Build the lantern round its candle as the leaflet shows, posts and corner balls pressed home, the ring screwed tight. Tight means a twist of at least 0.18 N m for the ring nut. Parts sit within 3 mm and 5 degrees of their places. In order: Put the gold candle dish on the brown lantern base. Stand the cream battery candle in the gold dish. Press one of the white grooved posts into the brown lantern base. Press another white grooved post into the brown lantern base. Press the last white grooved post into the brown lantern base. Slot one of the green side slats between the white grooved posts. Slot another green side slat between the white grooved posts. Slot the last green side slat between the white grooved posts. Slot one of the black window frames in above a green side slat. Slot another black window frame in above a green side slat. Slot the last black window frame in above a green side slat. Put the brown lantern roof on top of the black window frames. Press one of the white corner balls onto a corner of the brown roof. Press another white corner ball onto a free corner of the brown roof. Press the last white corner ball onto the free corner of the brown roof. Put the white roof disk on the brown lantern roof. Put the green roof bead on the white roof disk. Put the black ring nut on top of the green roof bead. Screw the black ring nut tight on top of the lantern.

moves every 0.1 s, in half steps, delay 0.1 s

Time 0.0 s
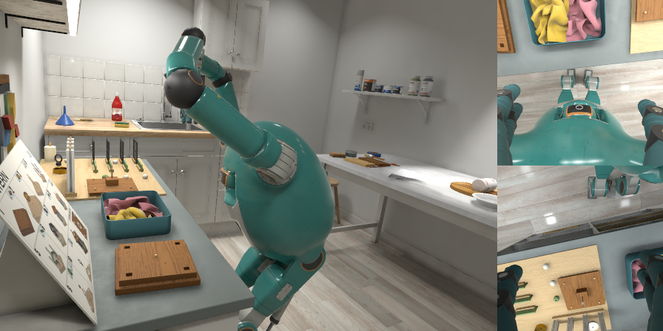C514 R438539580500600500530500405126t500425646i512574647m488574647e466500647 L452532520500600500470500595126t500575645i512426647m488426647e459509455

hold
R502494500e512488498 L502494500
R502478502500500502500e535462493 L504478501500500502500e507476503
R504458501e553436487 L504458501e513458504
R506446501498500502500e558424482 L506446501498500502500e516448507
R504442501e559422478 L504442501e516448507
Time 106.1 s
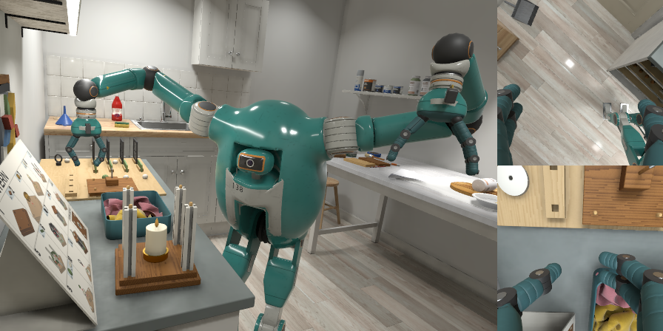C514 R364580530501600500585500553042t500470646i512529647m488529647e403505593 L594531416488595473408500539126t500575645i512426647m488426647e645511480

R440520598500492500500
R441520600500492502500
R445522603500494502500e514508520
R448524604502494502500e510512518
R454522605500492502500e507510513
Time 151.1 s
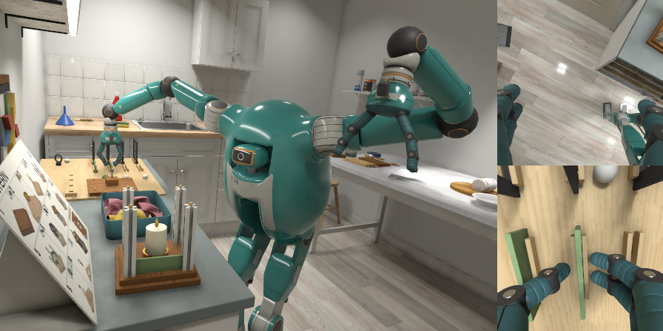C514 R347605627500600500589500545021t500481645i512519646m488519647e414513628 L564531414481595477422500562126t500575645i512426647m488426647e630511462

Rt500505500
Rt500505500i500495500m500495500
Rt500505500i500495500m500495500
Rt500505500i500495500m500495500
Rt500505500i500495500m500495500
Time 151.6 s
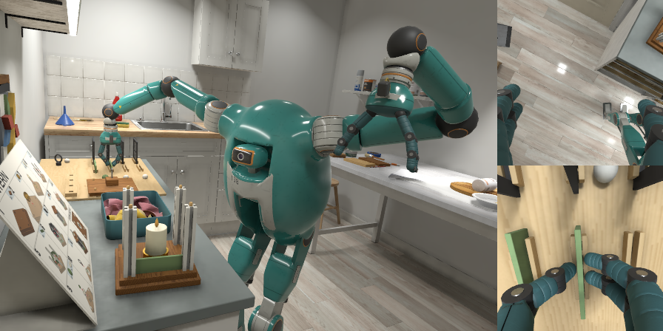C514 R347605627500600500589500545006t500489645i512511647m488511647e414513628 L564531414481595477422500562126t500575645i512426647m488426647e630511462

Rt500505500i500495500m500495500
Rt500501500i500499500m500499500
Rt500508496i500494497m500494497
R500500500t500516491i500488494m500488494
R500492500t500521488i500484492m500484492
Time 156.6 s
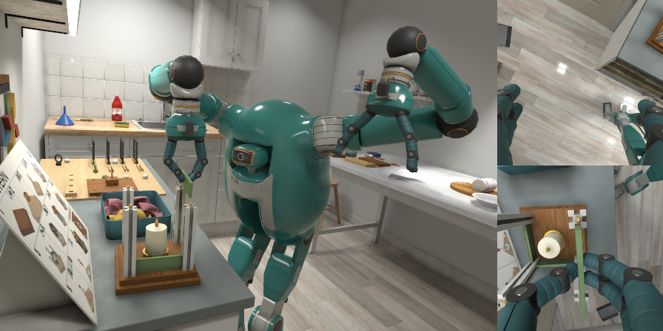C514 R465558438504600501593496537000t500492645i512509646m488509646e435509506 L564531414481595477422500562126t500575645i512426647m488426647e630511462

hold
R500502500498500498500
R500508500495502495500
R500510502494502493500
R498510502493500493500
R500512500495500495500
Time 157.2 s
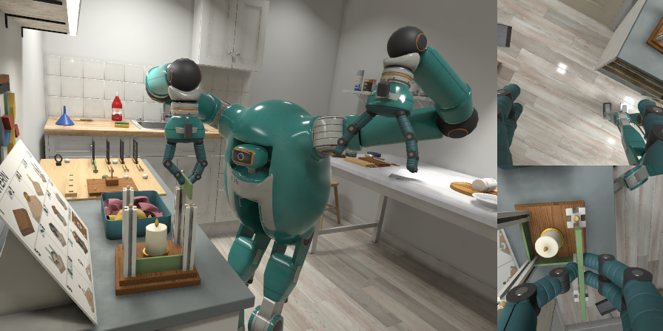C514 R465560438508600497593494536000t500492645i512509646m488509646e431511508 L564531414481595477422500562126t500575645i512426647m488426647e630511462

R500512500
R500510500
R498506502
R498504502
R500504500505500503500
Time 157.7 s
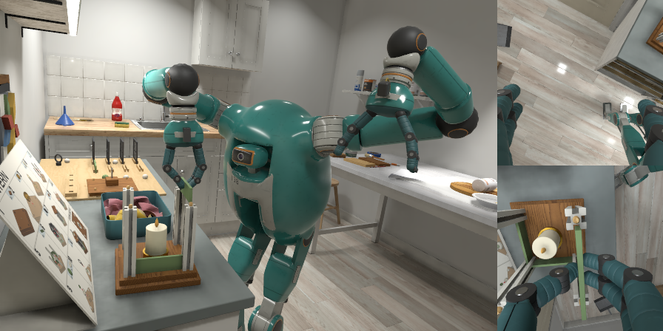C514 R465562439509600496593493536000t500492645i512509646m488509646e430512508 L564531414481595477422500562126t500575645i512426647m488426647e630511462

R502506498509500504500
R502508498507500503500
R502508498504500501500
R500506498
hold
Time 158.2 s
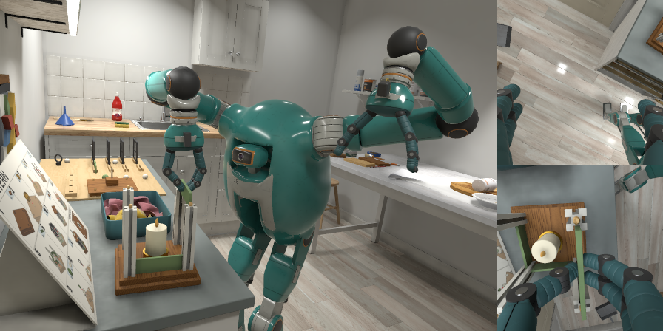C514 R465564438507600502593493536000t500492645i512509646m488509646e433513506 L564531414481595477422500562126t500575645i512426647m488426647e630511462

R500500500
hold
R500502500t500517491i500485493m500485493
R500510500t500515493i500487494m500487494
R500524500498500502500t500513494i500488495m500488495
R502540502496500509500t500512494i500489495m500489495
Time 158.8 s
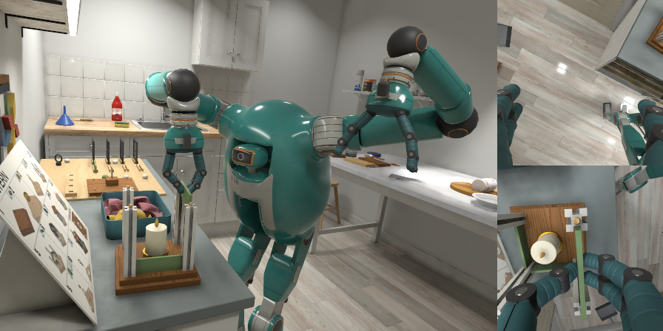C514 R465567438506600501593494536000t500491645i512509646m488509646e433514506 L564531414481595477422500562126t500575645i512426647m488426647e630511462

R504550501493500518500t500512495i500490496m500490496
R504556501491500524500t500511495
R505556503488500529500i500491496m500491496
R505556503488500531500t500511495
R504556501488500531500
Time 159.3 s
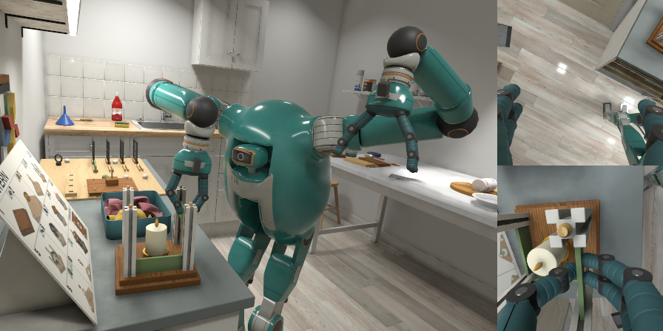C514 R466581439483598492592519535001t500490646i512509646m488509646e434516505 L564531414481595477422500562126t500575645i512426647m488426647e630511462

R504556501488500529500t500511495i500492497m500492497
R504556501489500527500
R502558500492500520500
R500554500496500511500i500493498
R500542500497500505500
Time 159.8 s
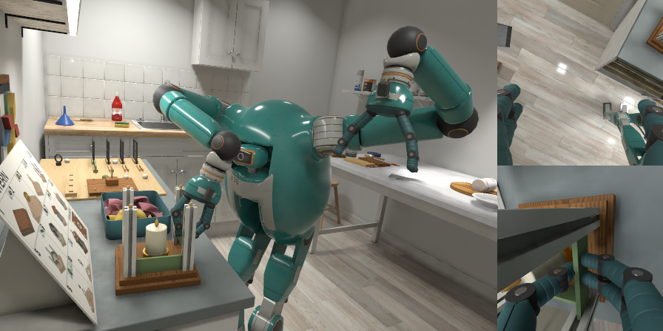C514 R466596439463592484586540533002t500489646i512508646m488508646e440521501 L564531415481595477422500562126t500575645i512426647m488426647e630511462

R500530498
Rm500494498
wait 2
Rt500509496i500495498m500495498
Rt500503499i500499500m500499500
R498498500t500499500i500501500m500501500
R498494500t500498500i500502500m500502500
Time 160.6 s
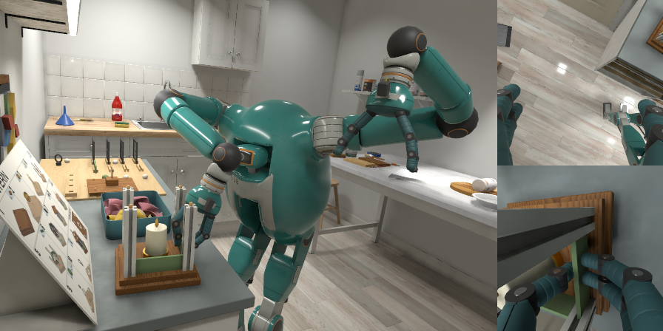C514 R467600438463591484586540532004t500488646i512509646m488509646e440523500 L564531414481595477422500562126t500575645i512426647m488426647e630511462

R498484500t500497500i500503500m500503500
R500470500502500498500t500495500i500504500m500504500e501478504
R500442498507500486500t500492499i500509500m500509500
R497414496512500471500t500494499i500507500m500507500
R493392497519500453500t500497499
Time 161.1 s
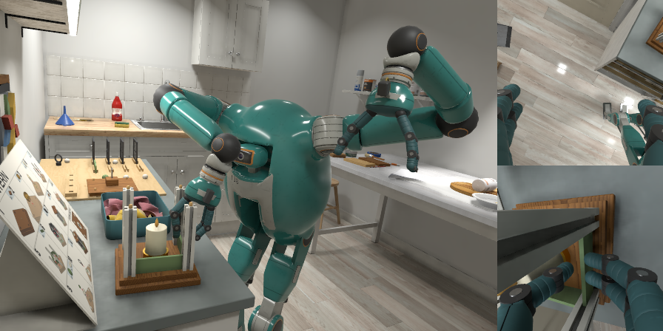C514 R466590438470594487588533534017t500481646i512516646m488516646e437517503 L564531414481595477422500562126t500575645i512426647m488426647e631511463

R487378498523500442500
R481382508517500454500
R473400528511500473500
R455436560506498489500
R434472589
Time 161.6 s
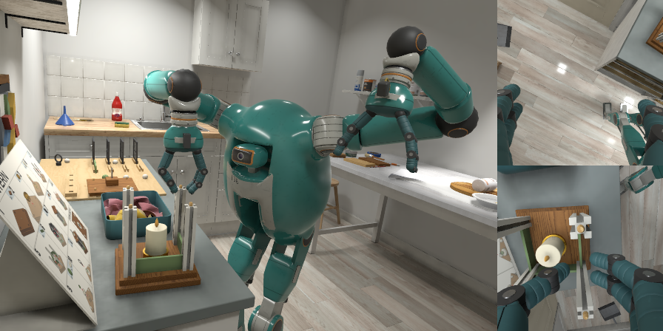C514 R460560445506600501593494536022t500480645i512519646m488519646e426509512 L564531414481595477422500562126t500575645i512426647m488426647e631511463

R423500603
R421514606500498502500
R421522606
R421524606
R421524606
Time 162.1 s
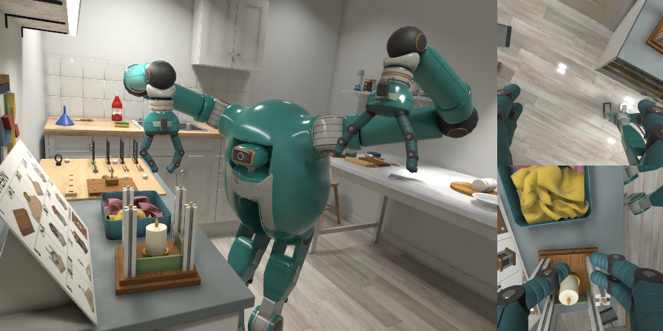C514 R441562471506600500593495537022t500480645i512519646m488519646e402510540 L564531414481595477422500562126t500575645i512426647m488426647e631511463

R422522608502498502500
R421522606
R421524606500498502500e476502625
R423524605
R423522605
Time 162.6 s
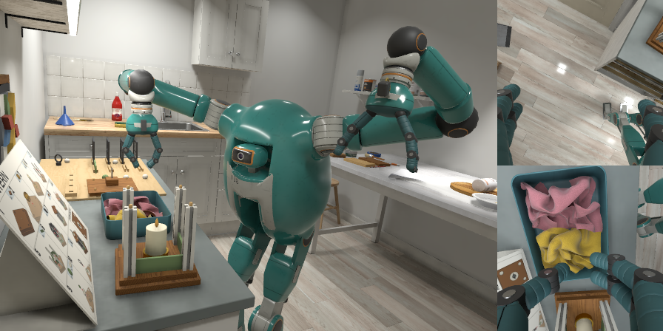C514 R420568500505600500592496539022t500480645i512519646m488519646e393512574 L563531414481595477422500562126t500575645i512426647m488426647e630511463

R421520606502498502500
R421522606
R424524607500498502500
R424524607
R425522605500498502500
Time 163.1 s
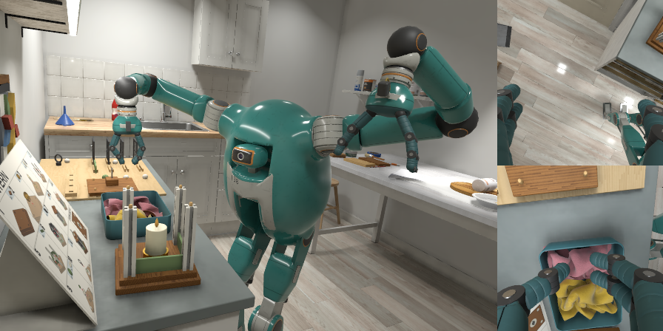C514 R399574529504600500592497540022t500480645i512519646m488519646e400512606 L563531414481595477422500562126t500575645i512426647m488426647e631511463

R423522605
R423522603500498502500
R425522603
R423522603500498502500e538494545
R423522603e529498535
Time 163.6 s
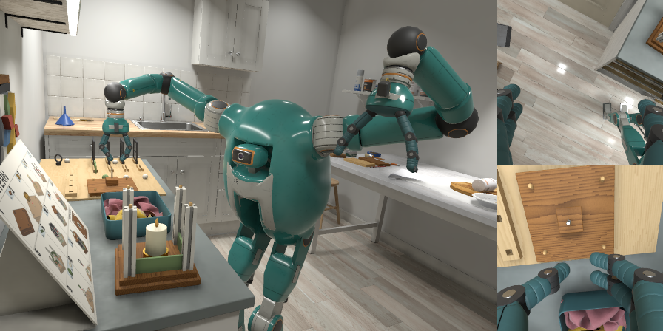C514 R378580558503600500591497541022t500480645i512519646m488519646e412509624 L564531414481595477422500562126t500575645i512426647m488426647e630511463

R423522603500498502500e524498526
R423522605500498502500
R423524603500498502500
R421522604501498504500
R423522603
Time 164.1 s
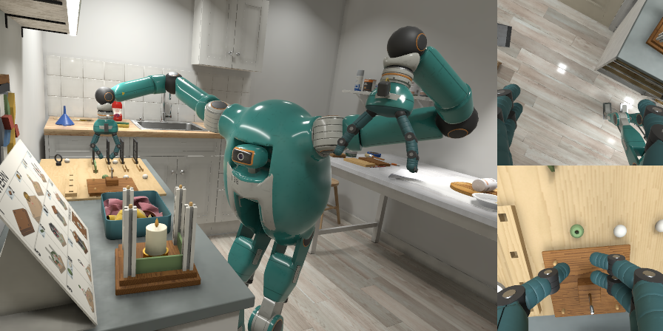C514 R357587587502600500590498543022t500480645i512519646m488519646e415509627 L564531414481595477422500562126t500575645i512426647m488426647e630511463

R425522603500498502500
R426522601500496502500
R430520596
R442524579
R457528558
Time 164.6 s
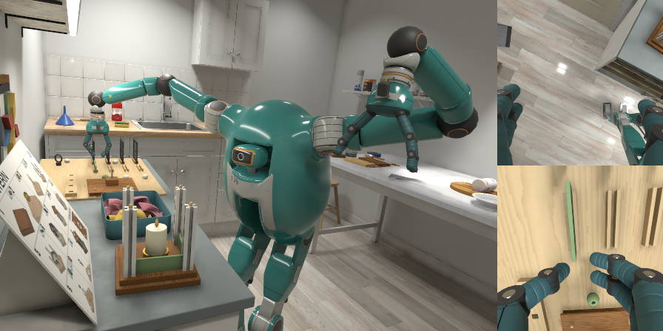C514 R337592614501600499589499545022t500480645i512519646m488519646e407514620 L564531414481595477422500562126t500575645i512426647m488426647e630511463

R474528532
R490526510
R498516502
R500504500500500502500
R500500498
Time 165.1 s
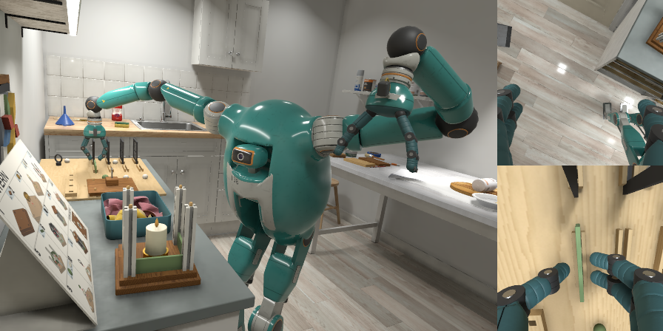C514 R332598620501600500589500545022t500480645i512519646m488519646e404518616 L564531414481595477422500562126t500575645i512426647m488426647e630511462

hold
hold
hold
R500506500
R500514500
R500522500
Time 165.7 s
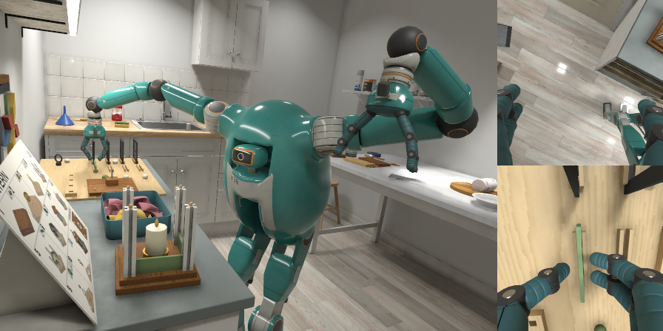C514 R332599620500600500589500545022t500480645i512519646m488519646e403518616 L564531414481595477422500562126t500575645i512426647m488426647e630511462

R500528500
R500526500
R500518500
hold
hold
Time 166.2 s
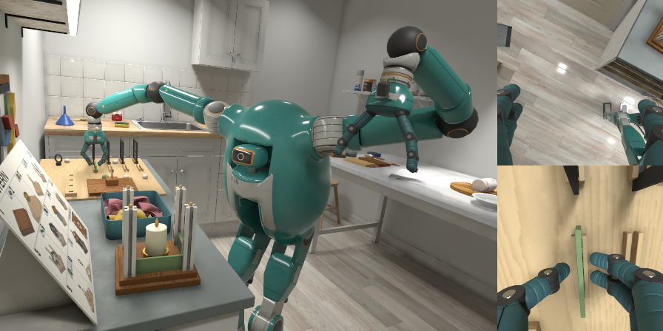C514 R332605620500600500589500545022t500480645i512519646m488519646e402520615 L564531414481595477422500562126t500575645i512426647m488426647e630511462

hold
Rt500505500i500495500m500496500
hold
Rt500505500m500496500
Rt500505500i500495500m500495500
Rt500505500i500495500
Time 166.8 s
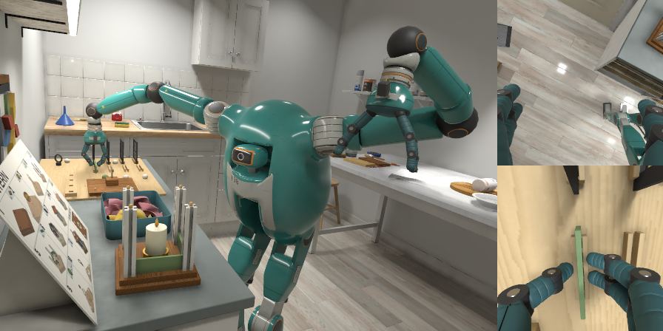C514 R332605620500600500589500545013t500485645i512514646m488515646e402520615 L564531414481595477422500562126t500575645i512426647m488426647e630511462

Rt500505500i500495500m500495500
Rt500505500i500495500m500495500
Rt500505500i500495500m500495500
Rt500501500i500499500m500499500
Rt500508496i500494497m500495497
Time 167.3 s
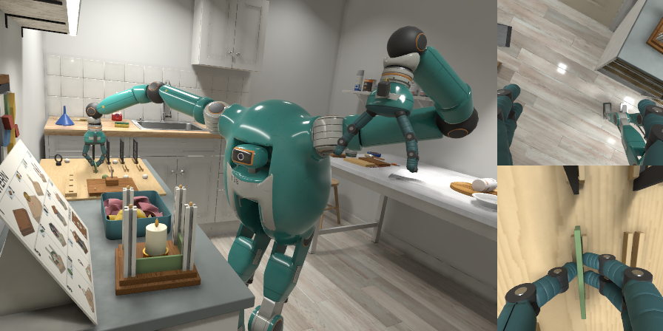C514 R332605620500600500589500545003t500490646i512510647m488510647e402520615 L564531414481595477422500562126t500575645i512426647m488426647e630511462

R500496500t500516491i500488494m500489494
R500486500t500521488i500483492m500484492
R503470495500498500500
R509454486500496500500i500483492
R523448465500492500500
